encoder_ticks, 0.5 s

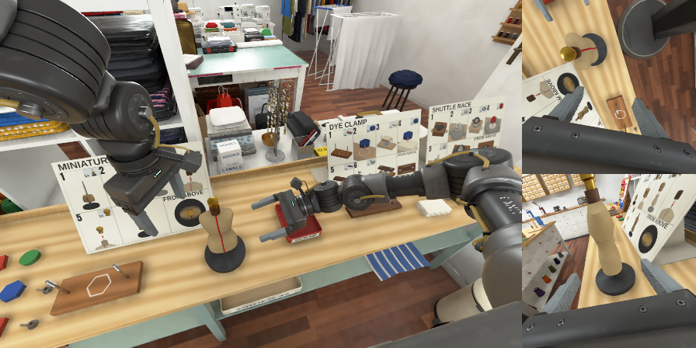R joints 74 48 -113 105 2 27 -121, 466 -91 138, -1 96 -27, 100 1 0, 100. L joints 142 11 -126 123 -43 31 -102, 412 107 322, 1 -1 -100, -85 52 -1, 80. Torso joints 806. Base. Camera 130 -18 656, 70 -16 -69, -22 -97 0
2888,2592,768,3247,2069,2350,668,100,3662,2174,615,3450,1558,2395,882,80,806,0,0,2048

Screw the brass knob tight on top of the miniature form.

2896,2603,768,3251,2064,2361,672,100,3683,2233,617,3517,1538,2386,877,80,806,0,0,2048
